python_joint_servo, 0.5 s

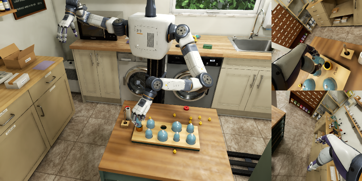R joints 73 101 -37 124 -83 85 -153, 379 -419 433, 0 0 -100, 100 0 0, 96, tips 15 -12 123, 21 106 124, 4 106 125, -13 107 122, -28 104 102. L joints 40 36 -47 103 35 -72 29, 586 148 108, 1 0 -100, -95 32 -1, 26, tips 15 -27 124, 23 -68 125, 6 -67 125, -10 -41 57, -22 -41 51. Torso joints 840. Base. Camera 1286 469 818, -75 -36 -55, -42 91 -2
right.servo_j([1.274, 1.760, -0.638, 2.156, -1.442, 1.485, -2.674])
right.gripper.move(0.096)
right.move_thumb(0.015, -0.012, 0.123)
right.move_index(0.021, 0.106, 0.124)
right.move_middle(0.004, 0.106, 0.125)
right.move_ring(-0.013, 0.107, 0.122)
right.move_little(-0.028, 0.104, 0.102)
left.servo_j([0.705, 0.625, -0.817, 1.796, 0.618, -1.249, 0.507])
left.gripper.move(0.026)
left.move_thumb(0.015, -0.027, 0.124)
left.move_index(0.023, -0.068, 0.125)
left.move_middle(0.006, -0.067, 0.125)
left.move_ring(-0.010, -0.041, 0.057)
left.move_little(-0.022, -0.041, 0.051)
torso.move(0.840)
base.move(0.000, 0.000, 0.000)

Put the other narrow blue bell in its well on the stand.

right.servo_j([1.274, 1.759, -0.637, 2.156, -1.443, 1.487, -2.674])
left.servo_j([0.508, 0.977, -0.690, 2.018, 0.824, -1.097, 0.398])
left.gripper.move(0.010)
left.move_thumb(0.018, -0.056, 0.113)
left.move_index(0.022, -0.053, 0.121)
left.move_middle(0.006, -0.055, 0.120)
left.move_ring(-0.010, -0.042, 0.056)
left.move_little(-0.021, -0.041, 0.051)
